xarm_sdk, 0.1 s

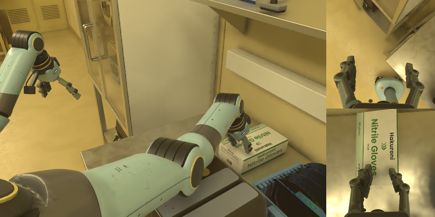R 726 -428 84, 41 -23 -88, -64 -76 -10, 42. L 645 187 228, 36 0 -93, 0 -100 0, 104. Camera -34 -426 681, 80 29 -52, 32 -95 -3
right.set_servo_cartesian([726.3, -427.8, 83.6, -173.4, -27.4, -43.0])
right.set_gripper_position(341)
left.set_servo_cartesian([645.3, 187.2, 227.9, -179.8, -21.3, 0.0])
left.set_gripper_position(850)

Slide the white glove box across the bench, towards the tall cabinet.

right.set_servo_cartesian([726.8, -427.9, 77.9, -173.4, -27.4, -43.1])
left.set_servo_cartesian([645.4, 187.2, 227.8, -179.8, -21.3, 0.0])
